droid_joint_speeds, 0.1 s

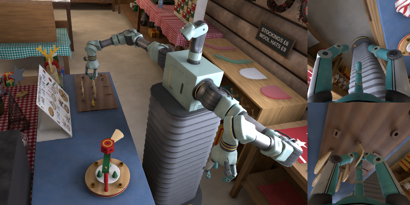R joints 88 85 -108 72 -108 84 -27, 348 -674 97, 0 0 -100, -98 21 0, 0, tips 0 -10 146, 6 4 145, -5 4 145. L joints 111 104 -81 127 -141 155 -46, 223 493 310, 1 -1 -100, 99 -11 1, 55, tips 0 36 147, 31 -18 147, -30 -18 147. Torso joints 457. Base. Camera 798 874 1066, -44 -68 -59, -87 48 10

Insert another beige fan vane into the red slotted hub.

[0.18, 0.07, 0.12, 0.08, -0.26, 0.37, -0.11, 0.96, 0.000, 0.000, 0.000, -0.015, -0.003, -0.008, 0.000, 0.000, 0.000, 0.00, 0.00, 0.00, 0.00, 0.00, 0.00, 0.00, 0.62, 0.000, 0.000, 0.000, 0.000, 0.000, 0.000, 0.000, 0.000, 0.000, 0.000, 0.000, 0.000, 0.00]
